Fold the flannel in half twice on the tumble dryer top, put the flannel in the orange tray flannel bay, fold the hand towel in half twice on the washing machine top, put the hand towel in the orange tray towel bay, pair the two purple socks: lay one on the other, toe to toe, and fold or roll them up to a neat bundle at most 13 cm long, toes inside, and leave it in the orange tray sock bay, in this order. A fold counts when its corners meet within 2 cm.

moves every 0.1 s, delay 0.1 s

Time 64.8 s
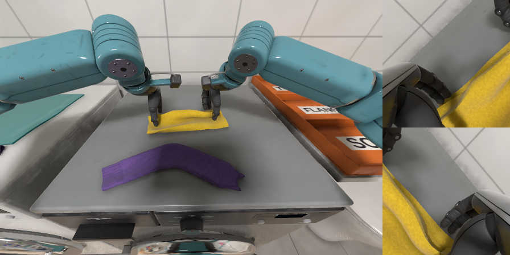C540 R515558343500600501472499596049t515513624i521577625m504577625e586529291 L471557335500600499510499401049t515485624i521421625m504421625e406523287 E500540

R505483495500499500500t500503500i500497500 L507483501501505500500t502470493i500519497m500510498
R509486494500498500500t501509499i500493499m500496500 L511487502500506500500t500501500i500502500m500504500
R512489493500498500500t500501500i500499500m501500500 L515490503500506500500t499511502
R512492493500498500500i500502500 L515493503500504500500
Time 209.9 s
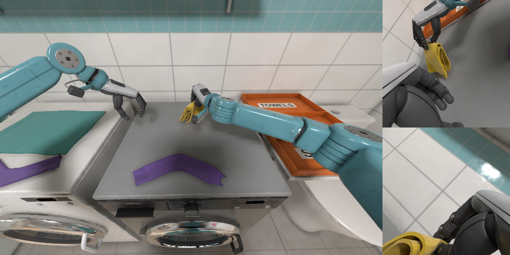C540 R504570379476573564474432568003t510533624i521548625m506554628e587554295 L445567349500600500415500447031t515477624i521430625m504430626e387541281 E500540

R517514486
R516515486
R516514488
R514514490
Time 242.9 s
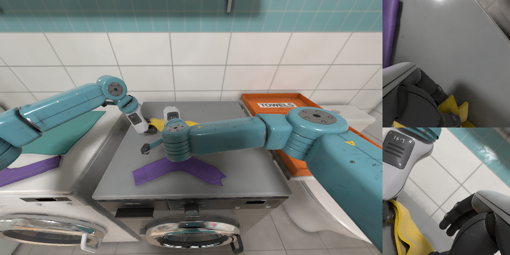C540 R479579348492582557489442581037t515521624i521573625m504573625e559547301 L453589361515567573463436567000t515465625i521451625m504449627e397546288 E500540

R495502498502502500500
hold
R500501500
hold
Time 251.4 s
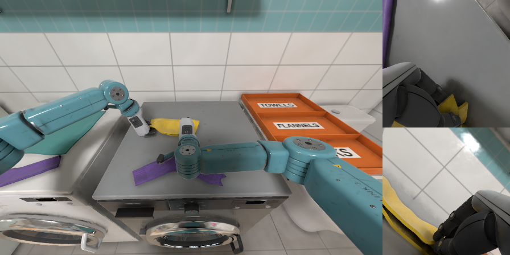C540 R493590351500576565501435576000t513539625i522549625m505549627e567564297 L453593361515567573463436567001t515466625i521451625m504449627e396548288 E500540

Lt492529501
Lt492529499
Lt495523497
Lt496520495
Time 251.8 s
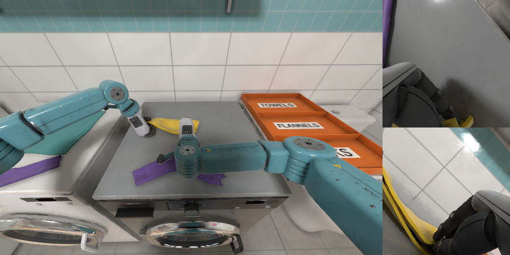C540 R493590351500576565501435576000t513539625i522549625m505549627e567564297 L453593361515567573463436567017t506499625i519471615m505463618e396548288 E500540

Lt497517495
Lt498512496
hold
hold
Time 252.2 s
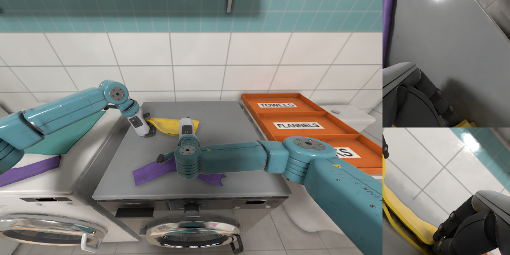C540 R493590351500576565501435576000t513539625i522549625m505549627e567564297 L453593361515567573463436567034t504516620i519471615m505463618e397548288 E500540

Li501493504m499490504
hold
Lm499490504
Li500493503m500489503
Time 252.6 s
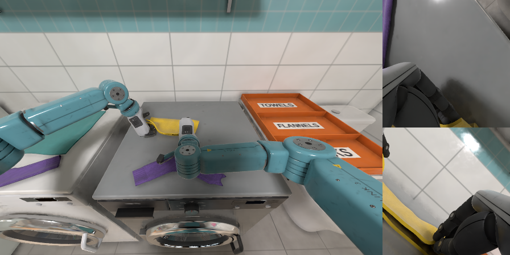C540 R493590351500576565501435576000t513539625i522549625m505549627e567564297 L453593361515567573463436567042t504517620i520465619m504454622e397548288 E500540

Li500493503m500489503
Li500493503
Li501493502
Li501493502
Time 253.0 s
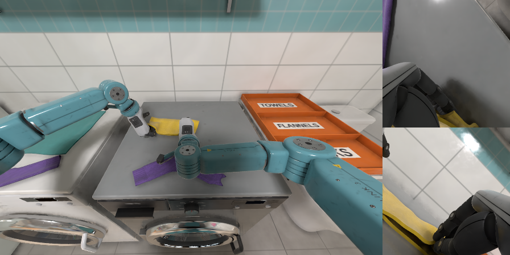C540 R493590351500576565501435576000t513539625i522549625m505549627e567564297 L453593361515567573463436567052t504517620i520457622m504443625e397548288 E500540

Li501492502
Li501489503
hold
hold
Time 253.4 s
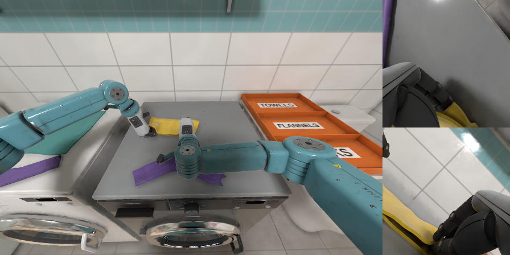C540 R493590351500576565501435576000t513539625i522549625m505549627e567564297 L453593361515567573463436567057t504517620i521446625m504443625e397548288 E500540

hold
hold
L497500498
L494500497
L492501496
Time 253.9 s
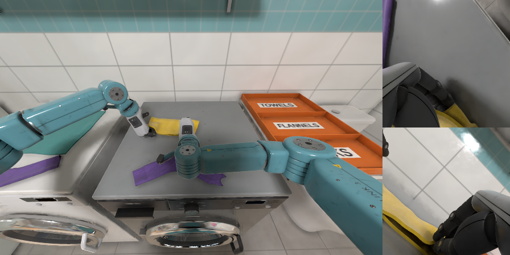C540 R493590351500576565501435576000t513539625i522549625m505549627e567564297 L452593360515567573463435567058t504517620i521444625m504443625e395548287 E500540

L493501495
L493501495
L494500496
hold
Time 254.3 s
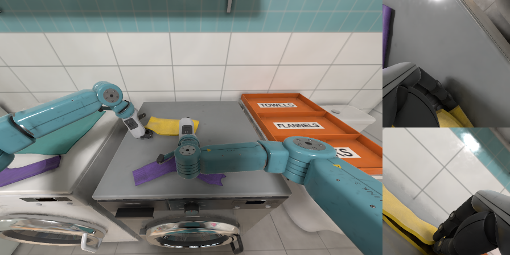C540 R493590351500576565501435576000t513539625i522549625m505549627e567564297 L449593358515567573463435567058t504517620i521444625m504443625e393548285 E500540

L499500499
hold
hold
R499497501
R499494502
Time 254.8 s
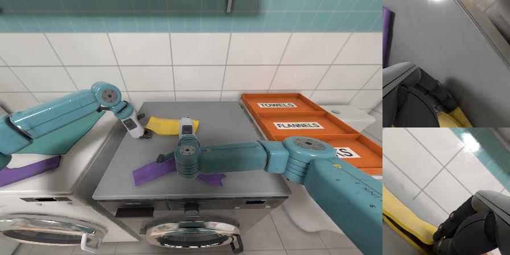C540 R493589352500576565501435576000t513539625i522549625m505549627e567564297 L448593358515567573463436567058t504517620i521444625m504443625e392548285 E500540

R498490503
R496487504
R495485505
R495486505
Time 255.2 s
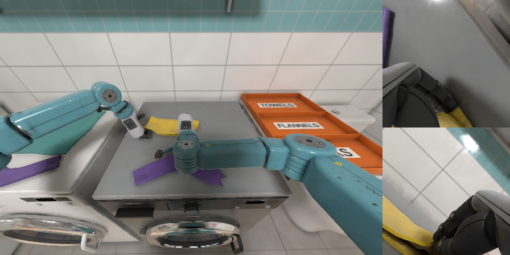C540 R492584353500576565501435576000t513539625i522549625m505549627e565562298 L448593358515567573463436567058t504517620i521444625m504443625e392548285 E500540

R495487506e495490503
R494487507
R493487508
R493489508
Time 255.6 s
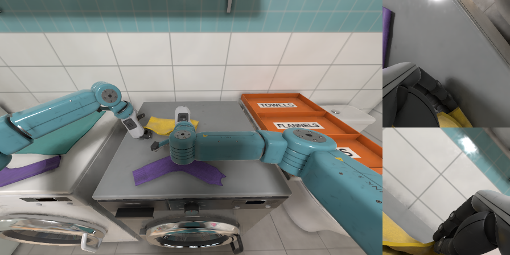C540 R489579356500576565500435576000t513539625i522549625m505549627e563558299 L448593358515567573463435567058t504517620i521444625m504443625e392548285 E500540

R495491507
R496494505
R498497502
hold
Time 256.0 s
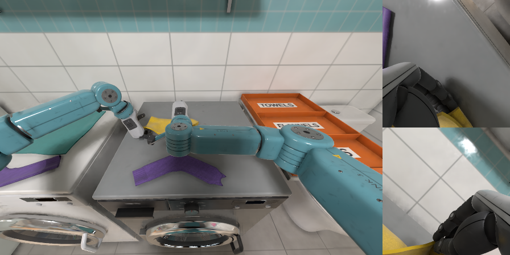C540 R488576358500576565500435576000t513539625i522549625m505549627e561557299 L448593358515567573463436567058t504517620i521444625m504443625e392548285 E500540

hold
R499502498
R498506496
R497511493
R497514491
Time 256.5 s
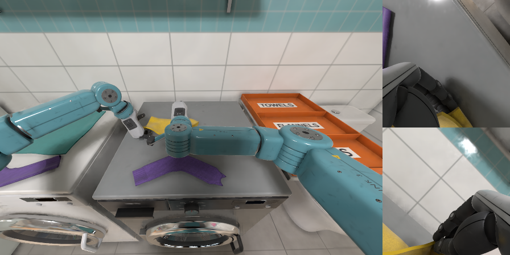C540 R487578357500576565501435576000t513539625i522549625m505549627e560558299 L448593358515567573463436567058t504517620i521444625m504443625e392548285 E500540

R497516491e498507499
R499517492
R500517494
R502516496
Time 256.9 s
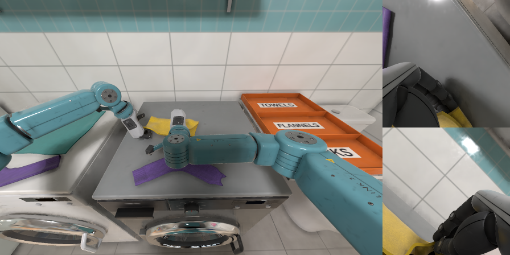C540 R486584353500576565500435576000t513539625i522549625m505549627e560562298 L448593358515567573463436567058t504517620i521444625m504443625e392548285 E500540

R502513498
R502509499
R501505500
hold
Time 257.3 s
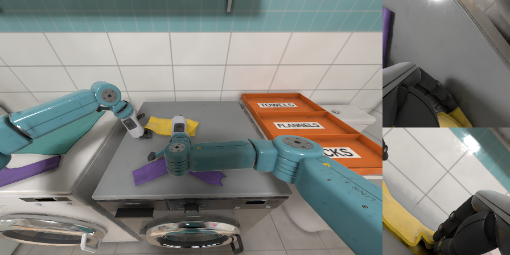C540 R487589352500576565500435576000t513539625i522549625m505549627e560564297 L448593358515567573463436567058t504517620i521444625m504443625e392548285 E500540

hold
hold
R500499502t506531485i497483491m500489493
R499498504t504515493i498497497m500501497
R499497506t502495499i499511500m498512500
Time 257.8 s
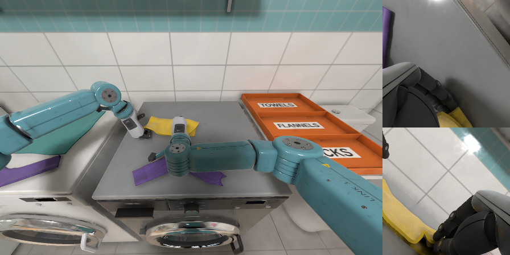C540 R487589353500576565501435576000t514539625i522549625m507550627e560564298 L448593358515567573463436567058t504517620i521444625m504443625e392548285 E500540

R499497506t501487500i500517501m497516499
Rt502484501i499517500m498515499
R500499501t501487501i499513500m499514499
Rt500495500i499509499m499509499
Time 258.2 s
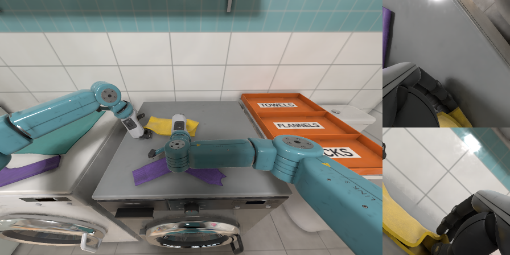C540 R487588355500576565501435576023t515528624i521567625m504566625e560564298 L448593358515567573463436567058t504517620i521444625m504443625e392548285 E500540

Rt499500500
Rt500501500i500502499m500502500
Rt500501500i500499500m501500500
Ri500498500m501499500
Ri500497501m501497501
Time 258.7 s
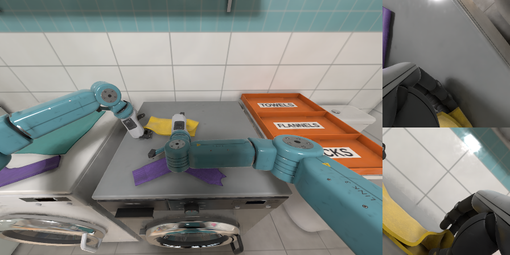C540 R487588355500576565501435576031t515526624i521572625m504572624e560564298 L448593358515567573463436567058t504517620i521444625m504443625e392548285 E500540

Ri500496501
R499500500i500496500m500497500
R497500500i500496500m500497500
R495501500e495497500
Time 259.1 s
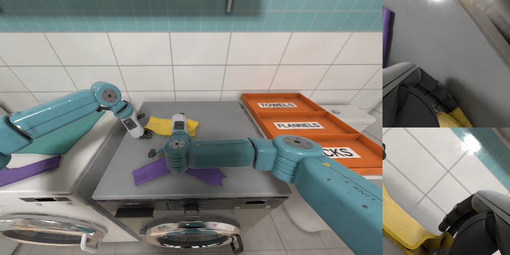C540 R486588355500576565501435576027t515526624i521568625m504569625e559564298 L448593358515567573463436567058t504517620i521444625m504443625e392548285 E500540

R492501500i500498500m500498500
R490500500
R489501500
R488501500
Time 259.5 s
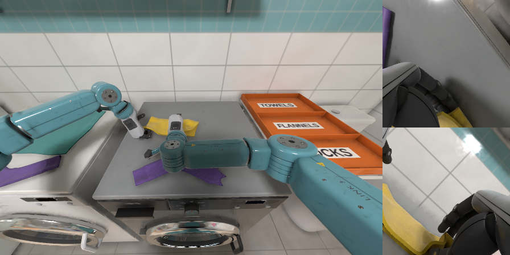C540 R482589355500576565501435576026t515526624i521567625m504567625e555563298 L448593358515567573463436567058t504517620i521444625m504443625e392548285 E500540

R488501500
R488501500
R488501499
R488501499
